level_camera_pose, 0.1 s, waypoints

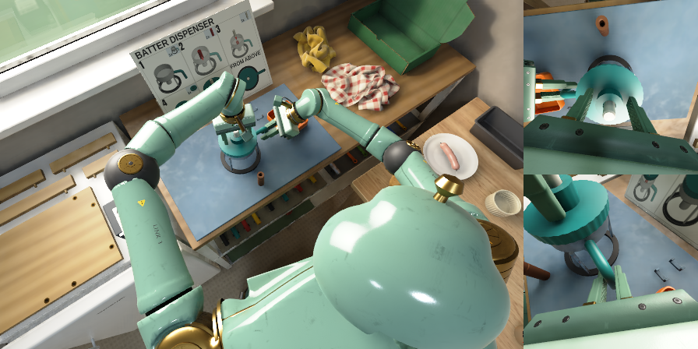R -6 820 501, -74 66 -12, -20 -5 98, 15. L -87 735 436, 0 100 0, -96 0 -26, 60. Base. Camera 877, -2 92 39, 100 2 0
R499705375426566488480495598015 L478684359500600500404500474060 B500500500

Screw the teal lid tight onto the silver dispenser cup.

R498705375425566489481495598001 L478683359500600500428500431060
